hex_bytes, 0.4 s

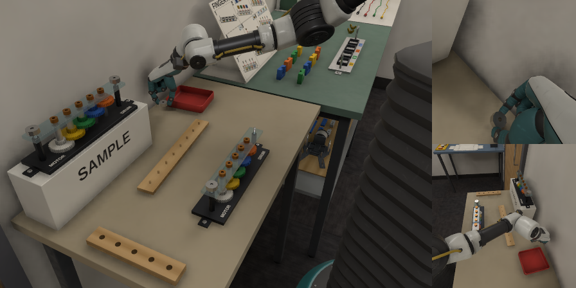R -163 563 991, 0 100 0, -98 0 22, 11, tips 15 28 124, 16 63 125, 7 45 62, -10 43 56, -22 42 51. Base. Camera 608, 0 59 81, 100 0 0

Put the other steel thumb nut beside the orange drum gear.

8167EA7F9800800800FFF800800800800800800800800800800800800800800800800800800
